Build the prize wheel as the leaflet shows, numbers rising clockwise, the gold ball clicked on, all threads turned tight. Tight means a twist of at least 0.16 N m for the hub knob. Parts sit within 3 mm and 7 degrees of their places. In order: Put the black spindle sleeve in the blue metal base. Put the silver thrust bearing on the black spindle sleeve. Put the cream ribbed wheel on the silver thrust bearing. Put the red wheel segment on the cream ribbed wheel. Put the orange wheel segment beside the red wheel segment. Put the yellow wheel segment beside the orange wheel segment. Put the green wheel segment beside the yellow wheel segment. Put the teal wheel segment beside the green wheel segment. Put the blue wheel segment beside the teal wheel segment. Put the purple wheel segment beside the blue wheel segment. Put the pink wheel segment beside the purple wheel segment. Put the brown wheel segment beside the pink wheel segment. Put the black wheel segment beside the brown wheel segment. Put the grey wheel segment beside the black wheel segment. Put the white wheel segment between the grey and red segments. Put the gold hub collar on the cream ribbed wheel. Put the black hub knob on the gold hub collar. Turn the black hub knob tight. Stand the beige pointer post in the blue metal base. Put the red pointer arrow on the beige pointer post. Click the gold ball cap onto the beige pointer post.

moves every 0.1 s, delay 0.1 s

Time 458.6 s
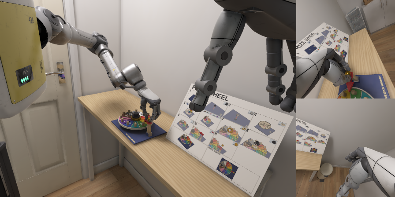C521 R533517308500600500598500517104t509490633i525612635m507613635r489613631e472498231 L507600445503600498411504545010t516465634i526438635m507439635r489453560e426525520

Lt499479493
Lt499479493m499508496
Lt499479493
Lt499479493
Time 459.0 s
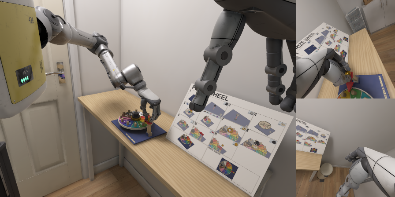C521 R533517308500600500598500517104t509490633i525612635m507613635r489613631e472498231 L507600445503600498411504545010t516465634i526438635m507439636r489453560e426525520

Lt499479493
Lt499479493
Lt499480493
Lt499482494i497511496m500507497
Lt499485496i498508497m500505498
Lt500494499i499503499m500502499
Lt500500499i501500500m499500500
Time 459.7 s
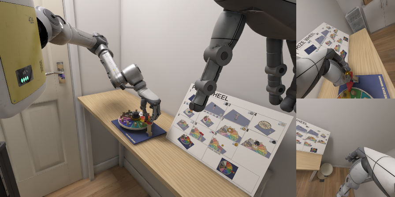C521 R533517308500600500598500517104t509490633i525612635m507613635r489613631e472498231 L507600445503600498411504545011t516466635i526438636m507439636r489453560e426525520

Lt500500499m500499500
Lt500500499i500499500
Lt500501500m500499500
Lt500502500i499497499m500497499
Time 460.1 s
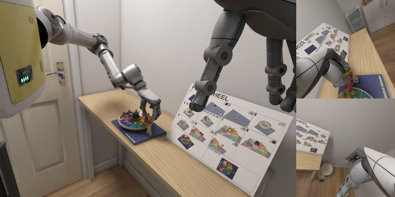C521 R533517308500600500598500517104t509490633i525612635m507613635r489613631e472498231 L507600445503600498411504545014t516467634i527437636m507438636r489453560e426525520

L499495500501500502500t499505500i500492499m500491499r500501503
L500489500501500503500t499506500i499491500m500490500r500502506
L503486498501500503500t499503500r500503507
L506488496t500499500m500498500r500502507e514489499
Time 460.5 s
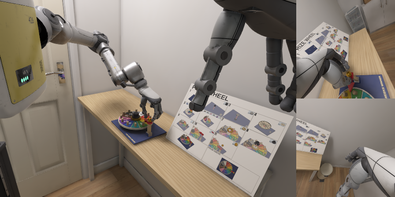C521 R533517308500600500598500517104t509490633i525612635m507613635r489613631e472498231 L507597445500600500411500545029t515473634i526428635m507428635r489455566e428521520

L510492495t500498500r500501505
L512496494
L507500496
L502502498r500500501
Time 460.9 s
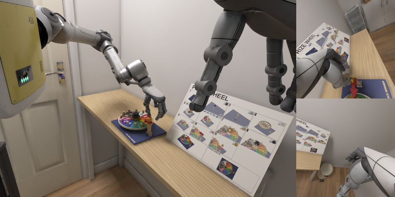C521 R533517308500600500598500517104t509490633i525612635m507613635r489613631e472498231 L511595443499600500411500545028t515471634i525427636m507428635r489456571e432520519

hold
hold
hold
hold
L499500500
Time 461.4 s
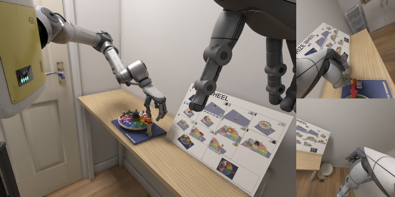C521 R533517308500600500598500517104t509490633i525612635m507613635r489613631e472498231 L512595443500600500411500545028t515471634i525427636m507428635r489457571e433521519

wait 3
L499502500
L498504501
L498505501
L498506501
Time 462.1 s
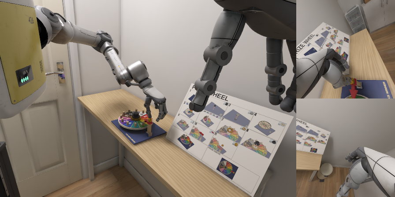C521 R532517308500600500598500517104t509490633i525612635m507613635r489613631e472498231 L512596443500600500411500545027t515471634i525427636m507428635r489457571e433521519

L498507501
L498508501
Lt500502501
hold
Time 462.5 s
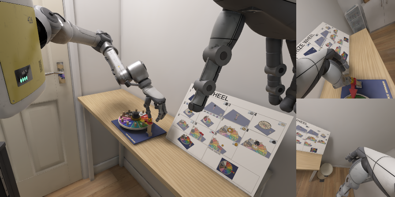C521 R532517308500600500598500517104t509490633i525612635m507613635r489613631e472499231 L511596443499600500411499545027t515470634i525427636m507428635r489457571e433522519

hold
hold
hold
L499500500
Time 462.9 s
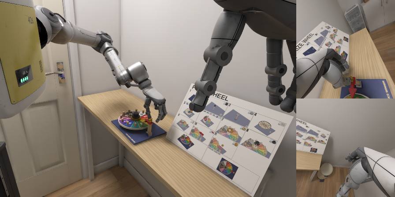C521 R532517308500600500598500517104t509490633i525612635m507613635r489613631e472499231 L511597443499600500411499545028t515472634i525427636m507428635r489457571e433522518

L499497500
L500493500
L499491500
L494494502t500499500
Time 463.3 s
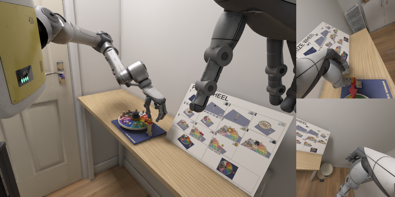C521 R533517308500600500598500517104t509490633i525612635m507613635r489613631e472499231 L512596443499600500411499545028t515472635i525427636m507428635r489457571e433521519

L489498504
L487504505
L489508505
L493512504
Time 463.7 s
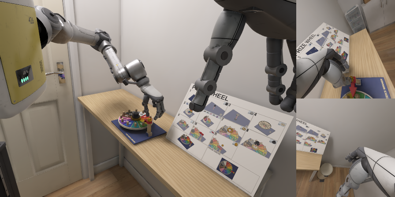C521 R532517308500600500598500517104t509490633i525612635m507613635r489613631e472498231 L508596445500600500411500545027t515471635i525427636m507428635r489457571e429521520

L497514502t501497500i500502500m500501500
L499509500t501494500i500505500m500505500
Lt501494500i500505500
Lt501494500i500506500m500505500
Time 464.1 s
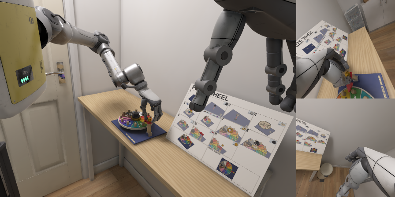C521 R533517308500600500598500517104t509490633i525612635m507613635r489613631e472499231 L507600445499600500411500545023t515468635i525429636m507429635r489457571e428523520

Lt501495500i500506500m500505500
Lt501495500i500506500m500505500
Lt500500499i500500499m500505500
L499500500t501493498i500503499m500501499
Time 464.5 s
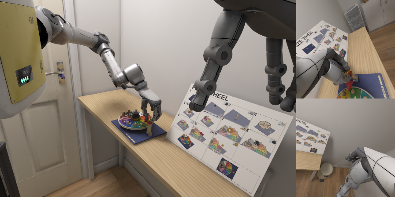C521 R532517308500600500598500517104t509490633i525612635m507613635r489613631e472498231 L507600445500600500411500545013t516464635i526435636m507435636r489457571e428523520

Lt501487496i499505498m500502498r500500497
Lt502486496i499506498m500502498
Lt501488496i499507498m500504498r500500497
L499499500t501489497r500500497
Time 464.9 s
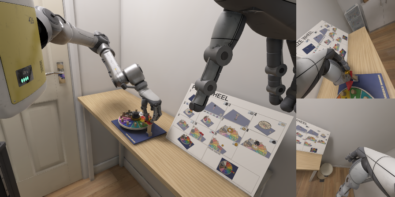C521 R533517308500600500598500517104t509490633i525612635m507613635r489613631e472498231 L507600445500600500411500545012t516463634i526434636m507435635r489456569e428523520

L499497500t501489497m499505498r500500497
L499495500t501489497r500500497
Lt501488496r500499497
L499498500500501499500t501488496i498508497r500499497
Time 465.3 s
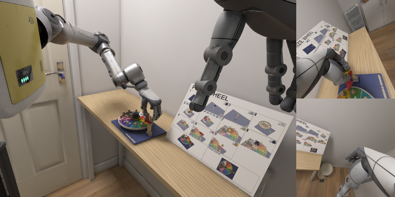C521 R533517308500600500598500517104t509490633i525612635m507613635r489613631e472498231 L507599445500600500411500545011t516463634i526435636m506436635r489456565e428522520

Lt501488496r500499497
L499499500500500500500t501488496r500499497
Lt501487496
Lt501487496r500499499
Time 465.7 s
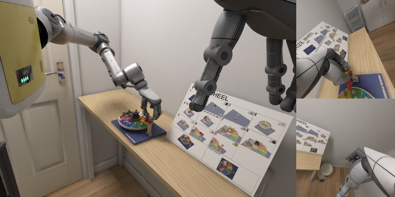C521 R532517308500600500598500517104t509490633i525612635m507613635r489613631e472498231 L507599445500600500411500545011t516462634i526435635m506436635r489455562e428522520

Lt501487496r500499499
Lt501486496i498509498m500505498
Lt501486496
L499501500t501486496i498509497
L498502500t501486496i498510497
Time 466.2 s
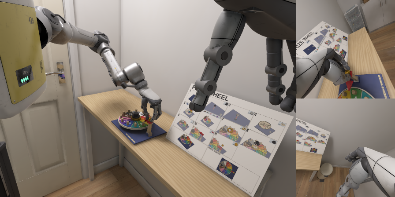C521 R533517308500600500598500517104t509490633i525612635m507613635r489613631e472498231 L507599445500600500411500545011t516462634i526434636m506436635r489454560e428522520

L498502500t501486496
L499501500t501489497i499507498m500504499
L499501500t500496499i500502499m500501499
Lt500501500i500499500m500499500
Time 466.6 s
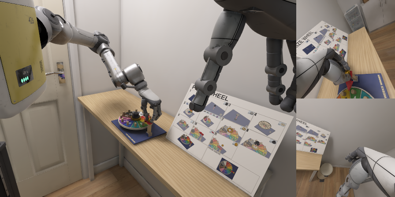C521 R533517308500600500598500517104t509490633i525612635m507613635r489613631e472498231 L507600445500600500411500545011t516462635i526435636m506436635r489454560e428523520

hold
Lt500501500i500499500m500499500
Li500499500m500499500
L499499500t500503500i500497500m500497500
L499494500t499508499i499494499m500492500r500501503
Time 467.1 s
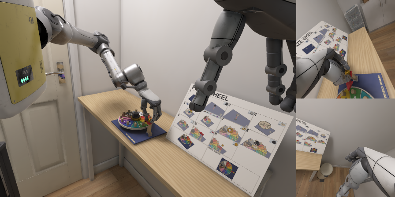C521 R533517308500600500598500517104t509490633i525612635m507613635r489613631e472498231 L507600445500600500411500545015t516464635i526432636m506434635r489454560e428523520

L499488500m500492500r500502506
L499480500m501495500r500502508
L499476500t500501500i500499500m501500500r500502507
L499483500r500501505
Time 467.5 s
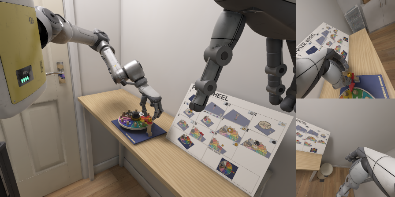C521 R533517308500600500598500517104t509490633i525612635m507613635r489613631e472498231 L507593445500600500411500545029t515472634i525427635m507426635r489456568e428518521

hold
L499499500
Lr500500501
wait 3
L499496500t499504500i500496500m500496500
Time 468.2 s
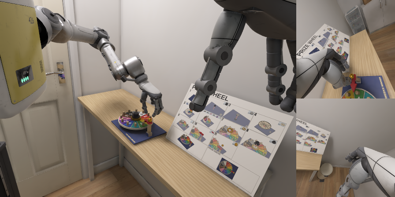C521 R533517308500600500598500517104t509490633i525612635m507613635r489613631e472498231 L507592445500600500411500545028t515471634i525427635m507428635r489457571e428517521

L498494501t499507500i500493500m500492500
L493494508500499500500t498510500i500490500m500489500
L485499516500497500500t498511500i500490500m500489500
L477508527500492500500t498511500i500489500m500489500e472491506
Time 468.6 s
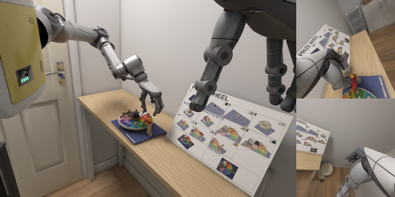C521 R533517308500600500598500517104t509490633i525612635m507613635r489613631e472498231 L506590447500600500411500545042t514478634i525420635m507420635r489457571e426515522

L471516534500489500500t499509500i500492500m500492500
L469520536500487500500
L471520534500488500500
L476517528500490500500
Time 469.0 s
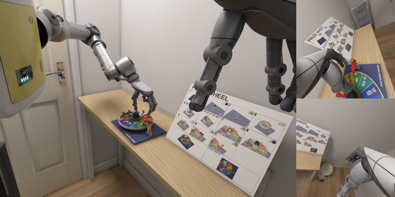C521 R532517308500600500598500517104t509490633i525612635m507613635r489613631e472498231 L496596460500600500405500532064t512489634i525409635m507409635r489457571e412513525

L482512521500493500500
L489508514
L493504508
hold
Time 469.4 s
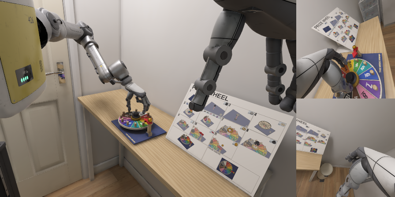C521 R532517308500600500598500517104t509490633i525612635m507613635r489613631e472498231 L489601470500600500402500521065t512490634i525409635m507409635r489457571e403512525

L498500500
hold
L499500500500499500500
hold
hold
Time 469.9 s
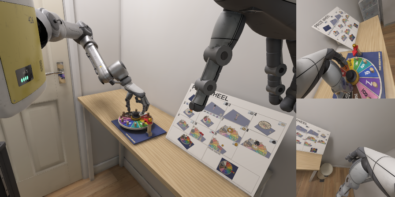C521 R533517308500600500598500517104t509490633i525612635m507613635r489613631e472498231 L488602471500600500402500521065t512490634i525409635m507409635r489457571e402512525

hold
L499507499
L499515499
L499519500
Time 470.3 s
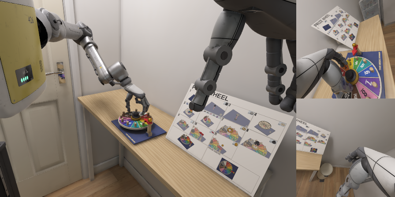C521 R532517308500600500598500517104t509490633i525612635m507613635r489613631e472498231 L488605470500600500402500521065t512490634i525409635m507409635r489457571e402514525

L499518500
L499515500
L499510500
L499505500500499500500
